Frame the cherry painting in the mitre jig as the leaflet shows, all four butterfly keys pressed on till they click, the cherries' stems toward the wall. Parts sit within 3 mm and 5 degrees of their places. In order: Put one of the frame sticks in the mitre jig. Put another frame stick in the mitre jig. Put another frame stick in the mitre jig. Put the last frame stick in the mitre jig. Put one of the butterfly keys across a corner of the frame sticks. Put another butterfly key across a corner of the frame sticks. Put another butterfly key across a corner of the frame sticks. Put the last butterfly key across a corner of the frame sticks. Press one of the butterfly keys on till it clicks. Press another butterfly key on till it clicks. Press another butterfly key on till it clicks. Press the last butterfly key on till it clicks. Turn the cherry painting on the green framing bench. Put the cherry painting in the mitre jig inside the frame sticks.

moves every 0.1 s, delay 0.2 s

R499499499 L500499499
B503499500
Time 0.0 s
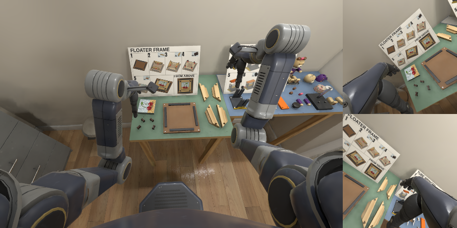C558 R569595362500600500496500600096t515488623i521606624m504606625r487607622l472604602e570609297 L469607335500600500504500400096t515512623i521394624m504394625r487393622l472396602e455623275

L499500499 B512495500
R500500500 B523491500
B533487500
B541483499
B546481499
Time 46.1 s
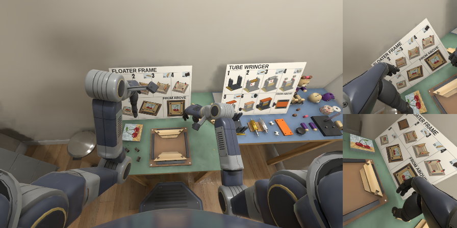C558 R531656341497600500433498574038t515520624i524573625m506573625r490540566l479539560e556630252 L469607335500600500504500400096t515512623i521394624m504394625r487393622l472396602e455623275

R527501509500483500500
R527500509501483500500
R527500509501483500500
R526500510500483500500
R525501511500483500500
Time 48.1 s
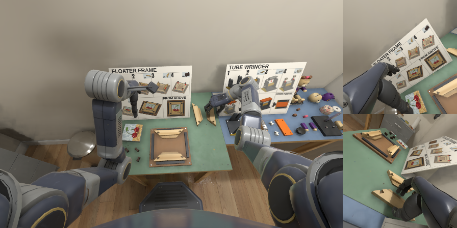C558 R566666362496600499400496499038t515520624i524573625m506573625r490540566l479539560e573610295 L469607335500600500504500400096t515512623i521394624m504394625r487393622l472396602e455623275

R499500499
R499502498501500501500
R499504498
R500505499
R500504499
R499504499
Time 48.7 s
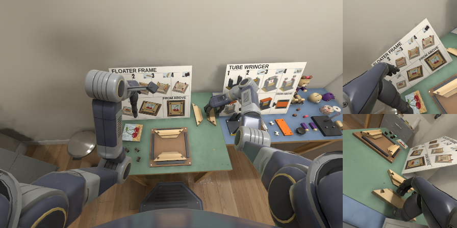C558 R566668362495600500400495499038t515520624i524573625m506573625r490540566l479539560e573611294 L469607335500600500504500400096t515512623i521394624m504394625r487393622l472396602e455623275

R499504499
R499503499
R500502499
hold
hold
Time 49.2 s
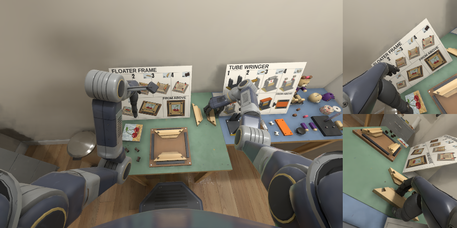C558 R566670362495600500400495499038t515520624i524573625m506573625r490540566l479539560e573610295 L469607335500600500504500400096t515512623i521394624m504394625r487393622l472396602e455623275

Rt500502500i500498500m500499500
Rt500510500i500495500m500490500
Rm500495500
Rt500505500i500495500m500495500
Rt500499500i500495500m501500500
Rt501505499i499498500m500498500l500500499
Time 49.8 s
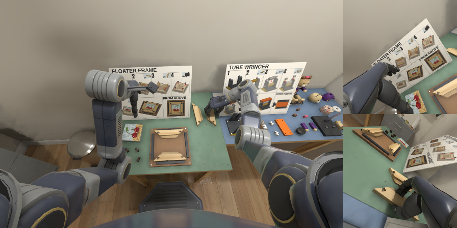C558 R566670363495600500400495499028t515526625i524569625m506568625r490540566l479539560e573610295 L469607335500600500504500400096t515512623i521394624m504394625r487393622l472396602e455623275

Rt501511498i499496499m500495499r500500498l500500498
Rt502517495i499494498m500493497r500500497l500500497
Rm500493497r500500497l501500497
Rt501516495i499493498m500492497r500500497
Rt501515496i499492498r500500497l501501497
Rr500500497
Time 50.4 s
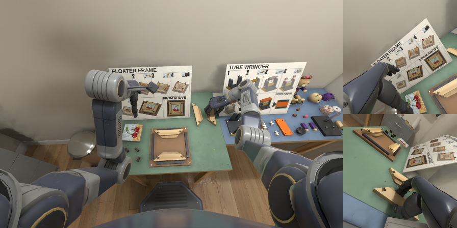C558 R566670363495600500400495499025t515527624i524568625m507567625r490540563l479539557e573610295 L469607335500600500504500400096t515512623i521394624m504394625r487393622l472396602e455623275

R499497498r500500497l500500498
R499494498r500500497l500500498
R500489498
R500483497
R497479491r499501499l500501499
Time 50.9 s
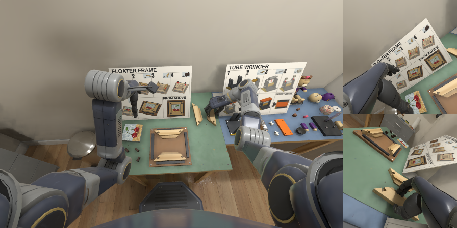C558 R566669362495600500400495499025t515527624i524568625m507567625r491540559l479539553e573610294 L469607335500600500504500400096t515512623i521394624m504394625r487393622l472396602e455623275

R494478483
R490483473
R486488467r500501499l500501499
R483494464500499500500
R481499464500498500500
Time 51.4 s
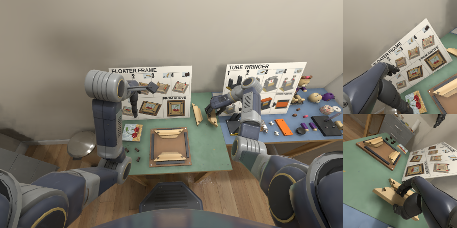C558 R563659353496600501400496499025t515527624i524568625m507567625r490541557l479541552e571617287 L469607335500600500504500400096t515512623i521394624m504394625r487393622l472396602e455623275

R479500466r500502499
R478500468499499500500
R475500469499498500500
R473500470
R471500472500498501500
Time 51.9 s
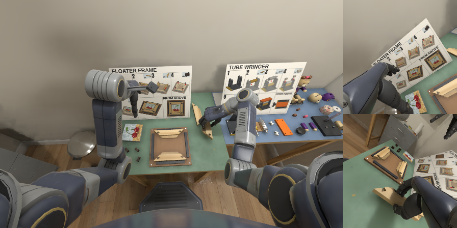C558 R552659335496600500400496497025t515527624i524568625m507567625r490543556l478541551e564626270 L469607335500600500504500400096t515512623i521394624m504394625r487393622l472396602e455623275

R469500474
R468500477500499500500
R468501478500499500500
R469501480500498500500
R471501481
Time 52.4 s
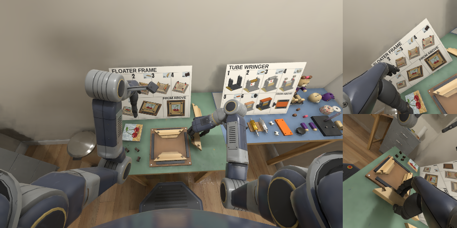C558 R535659321496600501400496494025t515527624i524568625m507567625r490543556l478541551e558630255 L469607335500600500504500400096t515512623i521394624m504394625r487393622l472396602e455623275

R475502485499499501500
R480503490500499501500
R486502494500499500500
R492502497
R496502499
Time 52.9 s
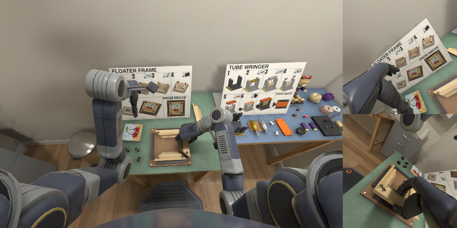C558 R521660314496600500400496492025t515527624i524568625m507567625r490543556l478541551e557630247 L469607335500600500504500400096t515512623i521394624m504394625r487393622l472396602e455623275

hold
R500499499
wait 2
R500501500
R499503501
R499504500501500501500
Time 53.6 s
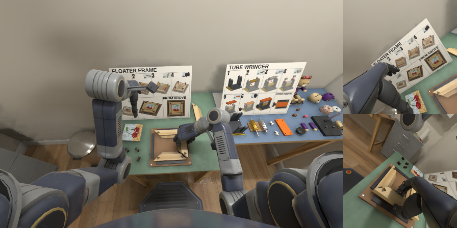C558 R520661313496600500400496492025t515527624i524568625m507567625r490543556l478541551e557630247 L469607335500600500504500400096t515512623i521394624m504394625r487393622l472396602e455623275

R499504499
R499505499500500500500
R499505499
R499504499
R499503499
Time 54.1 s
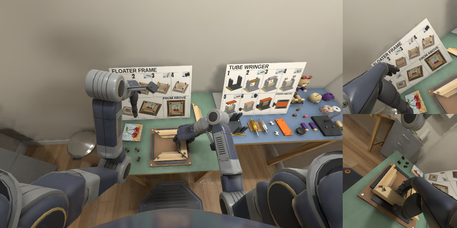C558 R519663314495600500400495492025t515527624i524568625m507567625r490543556l478541551e556630246 L469607335500600500504500400096t515512623i521394624m504394625r487393622l472396602e455623275

R499503499
R499504499
R500504499
R500503499
R500503500
